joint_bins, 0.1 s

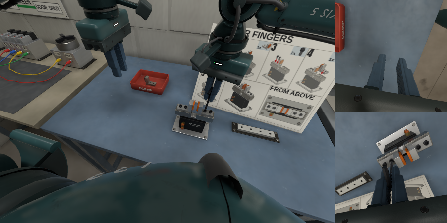R joints 106 18 -89 100 -74 93 -81, 395 -9 1029, 0 0 -100, 28 96 0, 5. L joints 119 58 -93 117 -67 102 -30, 369 237 1081, 0 0 -100, -100 1 0, 20. Torso joints 357. Base. Head 17 50. Camera 103 22 1281, 62 19 -76, 29 -96 0

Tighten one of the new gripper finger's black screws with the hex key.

124 128 132 127 125 132 84 0 128 128 128 128 128 128 128 46 128 128 128 128 128 128
